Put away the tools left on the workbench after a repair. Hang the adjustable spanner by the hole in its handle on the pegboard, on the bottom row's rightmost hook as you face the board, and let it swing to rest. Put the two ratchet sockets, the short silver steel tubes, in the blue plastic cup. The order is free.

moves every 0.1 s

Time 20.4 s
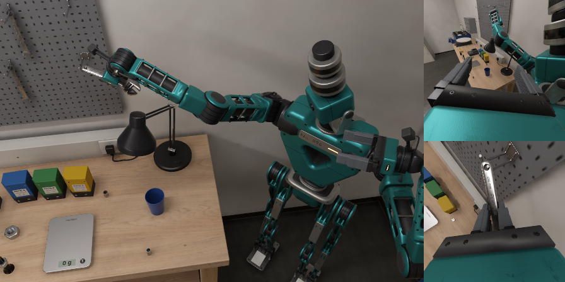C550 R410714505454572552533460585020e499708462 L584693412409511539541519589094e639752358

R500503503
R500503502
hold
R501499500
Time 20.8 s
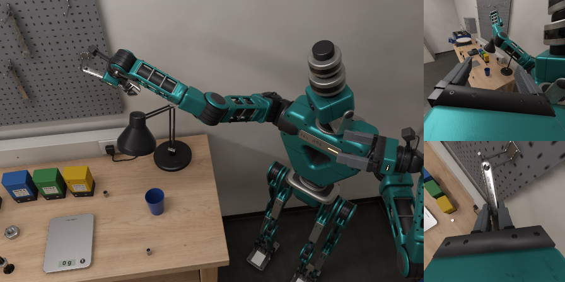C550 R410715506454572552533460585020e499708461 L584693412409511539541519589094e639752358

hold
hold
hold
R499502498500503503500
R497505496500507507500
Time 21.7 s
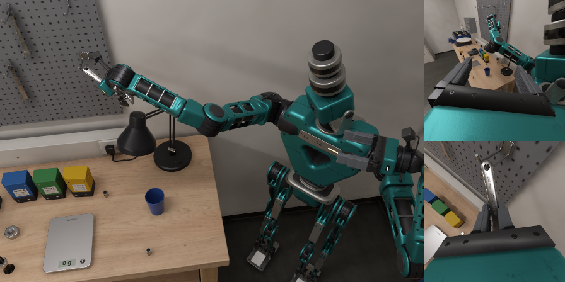C550 R407719503451563561557471576020e498715456 L584693412409511539541519589094e639752358

R493507495499511511500
R492507495498511512500
R491506495497511512500
R491505495497510512500
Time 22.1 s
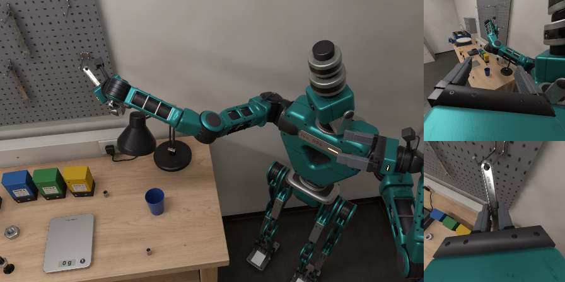C550 R403722501451555568575485565020e496722455 L585693412409511539541519589094e639752358

R490504495497510512500
R489503495496509512500
R489503496496509512500
R490503496496509512500
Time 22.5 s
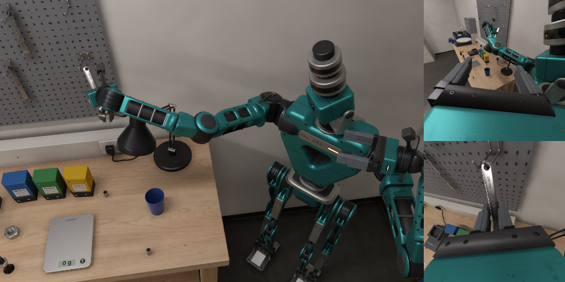C550 R399723499452548574585504553020e492726458 L585693412409511539541519589094e639752358

R491502497496507510500
R493501498496505508500
R495501499
hold
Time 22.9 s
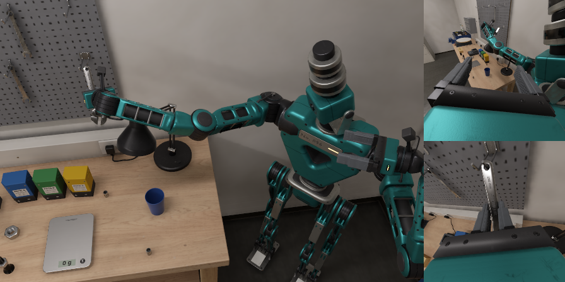C550 R397723498453546575587515546020e489727462 L585693412409511539541519589094e639752358

hold
hold
R499502500499499500521
hold
hold
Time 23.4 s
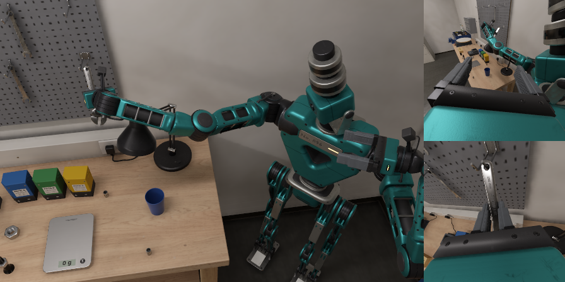C550 R397723498452545575587516546022e490727461 L585693412409511539541519589094e639752358

hold
hold
R500499500
R503495496
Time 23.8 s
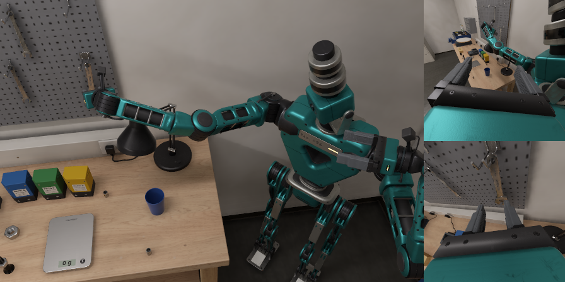C550 R396724498452546574587515547041e490727461 L585693412409511539541519589094e639752358

R509488488
R514483482
R514482480
R509486485
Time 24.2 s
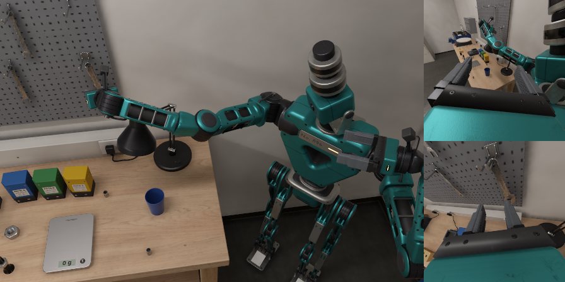C550 R401717491452546574587516547041e493724458 L585693412409511539541519589094e639752358

R503494494e499500502
Re495508503
R500501501e493510503
Re493509504
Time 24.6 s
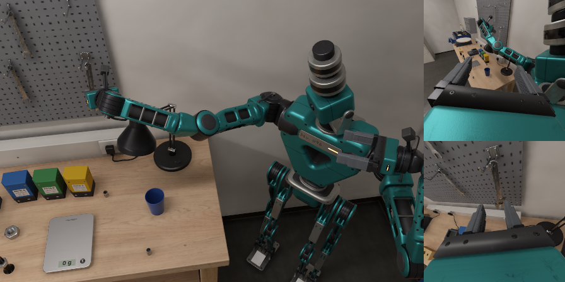C550 R402716489452546574587515547041e491726459 L585693412409511539541519589094e639752358

R500500500e493508506
Re493507507
Re493507507
Re492507508
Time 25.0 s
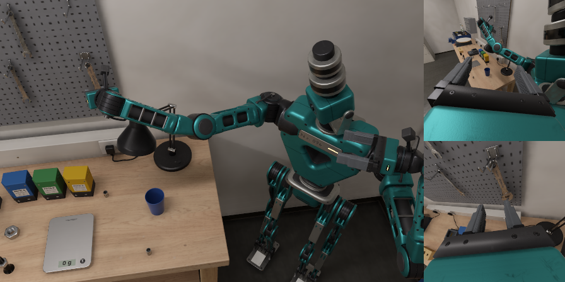C550 R402716489452546574587515547041e488729462 L585693412409511539541519589094e639752358

Re493506508
R503496490499497500508
R508487470497492501500
R512484452496488502500e513496480
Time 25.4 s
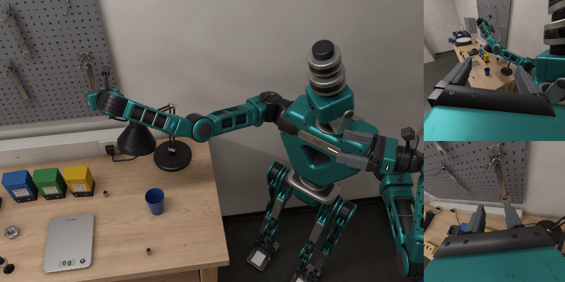C550 R403714486449547572585516550042e489730461 L584693413409511539541519589094e639752358

R512489445497486502500
R510500445499486500500
R508512447501487499500
R507523450502488498500
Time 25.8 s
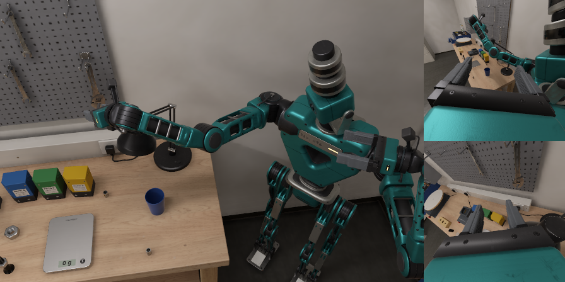C550 R409713459434548557572519567049e496733451 L585693413409511539541519589094e639752358

R505532454504488497500
R504538459505489496500
R504542463505491495500
R505544466504491494500
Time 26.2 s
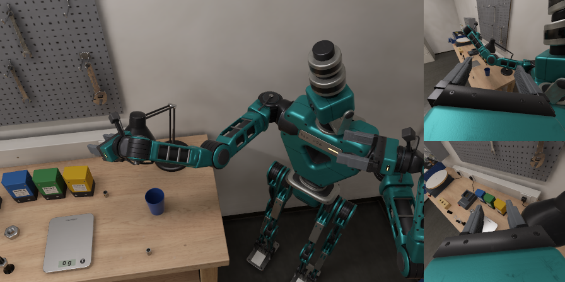C550 R411729440428549549560510579049e502744444 L585693412409511539541519589094e639752358

R505547469504491494500e509529494
R506549472504491493500
R508552475504491492500
R510552476503490493500
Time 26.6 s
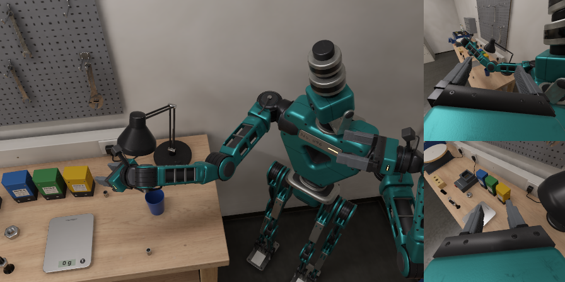C550 R414751428427554542549498587049e507757441 L584693412409511539541519589094e639752358

R512552476502490493500
R513551478501490492500
R514551480501488491500
R516551481500487491500
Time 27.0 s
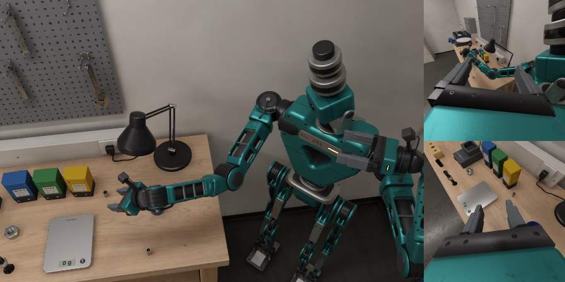C550 R420774418427561531533491594049e514769439 L585693412409511539541519589094e639752358

R518552481499487491500
R520551481498486491500e519527503
R523550482497485491500
R526549482497483491500e523529506
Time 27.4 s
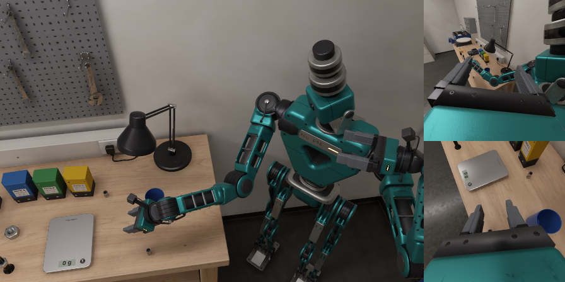C550 R429797410432572514510491599049e524781440 L584693412409511539541519589094e639752358

R529548481496482491500e518533513
R529543482494482491500e515531517
R526534485494483492500e516522513
R520523490496488495500
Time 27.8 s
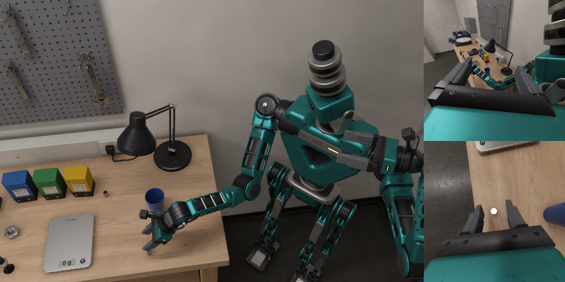C550 R441815402441580490482499598049e532794446 L584693413409511539541519589094e639752358

R510510495498495498500
hold
R499500500
hold
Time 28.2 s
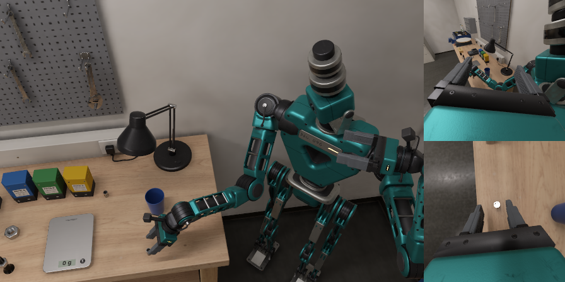C550 R444818401443581486478501597049e534795446 L585693413409511539541519589094e639752358

hold
hold
hold
hold
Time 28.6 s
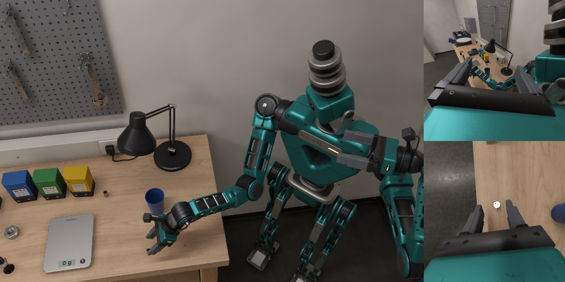C550 R444818401443581487478501598049e534795446 L585693412409511539541519589094e639752358

R496514500
R493528500
R492530500
R493524499
